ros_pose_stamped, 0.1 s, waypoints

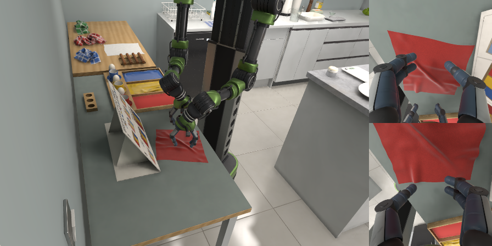R 398 14 882, 0 -1 -100, 62 -78 1, 55, tips 0 -37 145, 12 36 146, -12 36 146. L 534 123 882, -1 1 -100, 62 -79 -2, 56, tips 0 37 146, 12 -35 147, -12 -36 146. Base. Camera 1334 586 1685, -69 -41 -60, -55 83 8
right_pose: {position: {x: 0.3983, y: 0.0140, z: 0.8816}, orientation: {x: 0.944, y: 0.331, z: -0.001, w: 0.005}}
right_gripper: {position: 0.0554}
right_thumb: {thumb_x: 0.0000, thumb_y: -0.0367, thumb_z: 0.1453}
right_index: {index_x: 0.0115, index_y: 0.0357, index_z: 0.1463}
right_middle: {middle_x: -0.0115, middle_y: 0.0359, middle_z: 0.1463}
left_pose: {position: {x: 0.5335, y: 0.1232, z: 0.8823}, orientation: {x: -0.945, y: -0.326, z: 0.004, w: 0.009}}
left_gripper: {position: 0.0558}
left_thumb: {thumb_x: 0.0000, thumb_y: 0.0372, thumb_z: 0.1456}
left_index: {index_x: 0.0115, index_y: -0.0355, index_z: 0.1469}
left_middle: {middle_x: -0.0115, middle_y: -0.0358, middle_z: 0.1465}
base: {forward: 0.0000, left: 0.0000, turn_left: 0.000}

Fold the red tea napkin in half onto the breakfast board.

right_pose: {position: {x: 0.3993, y: 0.0166, z: 0.8815}, orientation: {x: 0.946, y: 0.325, z: -0.001, w: 0.007}}
right_gripper: {position: 0.0561}
right_thumb: {thumb_x: 0.0000, thumb_y: -0.0370, thumb_z: 0.1453}
right_index: {index_x: 0.0115, index_y: 0.0361, index_z: 0.1464}
right_middle: {middle_x: -0.0115, middle_y: 0.0363, middle_z: 0.1464}
left_pose: {position: {x: 0.5343, y: 0.1257, z: 0.8823}, orientation: {x: -0.948, y: -0.318, z: 0.004, w: 0.008}}
left_thumb: {thumb_x: 0.0000, thumb_y: 0.0372, thumb_z: 0.1453}
left_index: {index_x: 0.0115, index_y: -0.0349, index_z: 0.1468}
left_middle: {middle_x: -0.0115, middle_y: -0.0356, middle_z: 0.1465}
base: {forward: 0.0007, left: -0.0016, turn_left: 0.003}
